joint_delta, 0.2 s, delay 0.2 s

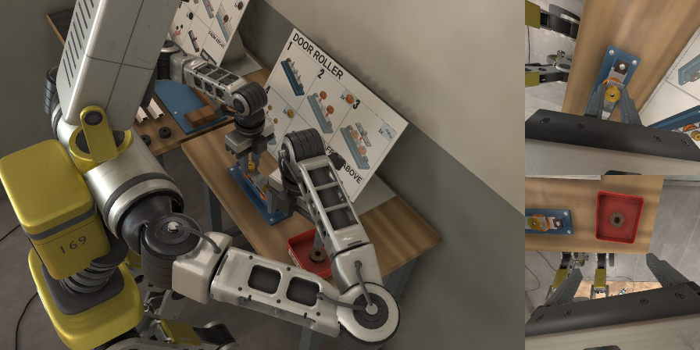R joints 81 56 -70 133 -84 103 63, 315 -193 162, -1 0 -100, 22 -98 0, 110. L joints 69 28 -77 111 74 -99 -3, 378 69 62, 0 0 -100, 99 13 0, 24. Torso joints 351. Base. Camera -83 -646 970, 38 55 -74, 83 -56 1

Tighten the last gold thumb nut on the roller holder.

L500500500500500500500514
